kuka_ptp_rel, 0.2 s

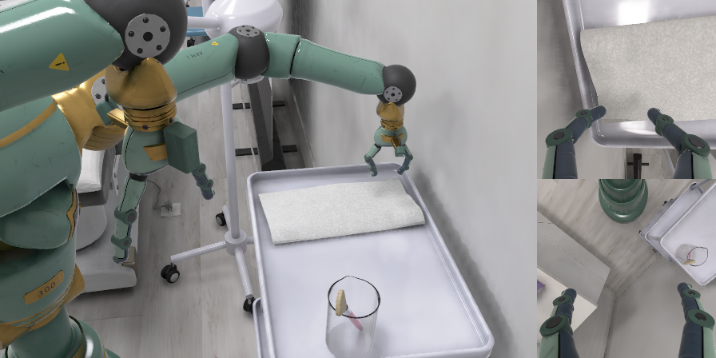R joints 142 12 -104 77 136 -98 -27, 358 11 1224, 0 0 -100, 0 100 0, 83, tips 0 -50 96, 0 49 97. L joints 47 89 -54 67 93 -77 17, 293 566 924, 4 3 -100, -77 -64 -4, 35, tips 0 24 96, 0 -23 96. Torso joints 381. Camera 652 -213 1535, -51 62 -60, 78 63 -1

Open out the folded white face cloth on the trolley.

L: PTP_REL {A1 -0.06, A2 1.45, A3 0.31, A4 1.21, A5 1.51, A6 -1.00, A7 -7.98}
L: GRIP(36.1)
